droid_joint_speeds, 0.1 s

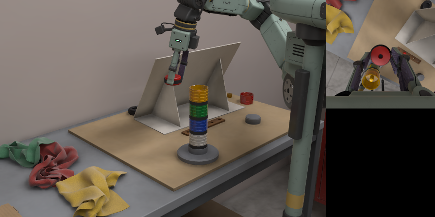R joints 25 115 -59 120 -64 95 61, 500 274 259, 17 14 -98, 68 -73 1, 54. Torso joints 583. Base. Camera -564 902 613, 82 -45 -35, -49 -87 -2

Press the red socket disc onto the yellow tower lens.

[0.16, 0.11, 0.48, 0.38, 0.42, 0.04, 0.41, 0.63, -0.001, 0.000, 0.000, 0.00]
